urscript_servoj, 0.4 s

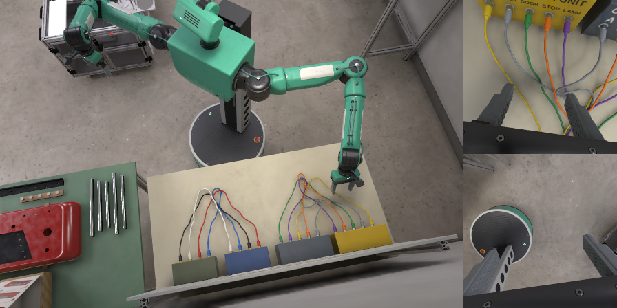R joints 48 89 -16 128 -69 115 -136, 347 -433 375, 0 0 -100, 0 -100 0, 110. L joints 84 133 -97 109 80 -54 23, 205 784 172, 32 29 -90, 68 -74 0, 68. Torso joints 676. Base. Camera 729 568 1546, -28 -21 -94, -53 84 -3
servoj([0.8372, 1.5539, -0.2813, 2.2427, -1.2098, 2.0039, -2.3805]) # right
rq_move(0) # right
servoj([1.4679, 2.3154, -1.6979, 1.9024, 1.4002, -0.9343, 0.3964]) # left
rq_move(97) # left
set_torso([0.676])
set_base([0.000, 0.000, 0.0000])

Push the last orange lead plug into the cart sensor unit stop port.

servoj([0.8387, 1.5491, -0.2805, 2.2425, -1.2107, 2.0078, -2.3777]) # right
servoj([1.4257, 2.5013, -1.6257, 2.0749, 1.4447, -0.9660, 0.3711]) # left
rq_move(71) # left
set_base([0.000, 0.000, 0.0001])
